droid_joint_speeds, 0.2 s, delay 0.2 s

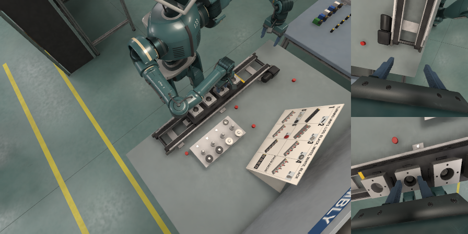R joints 78 8 -87 104 -101 94 96, 342 50 1003, 0 0 -100, 0 -100 0, 42. L joints 113 96 -106 121 -89 96 -65, 320 430 1071, 0 0 -100, -100 0 0, 80. Torso joints 479. Base. Camera 682 -410 1943, -37 15 -92, 62 77 -13

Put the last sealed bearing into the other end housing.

[0.03, 0.04, 0.03, -0.01, 0.03, 0.02, -0.05, 0.62, 0.00, 0.00, 0.00, 0.01, 0.00, 0.00, 0.00, 0.27, 0.000, 0.000, 0.000, 0.00]
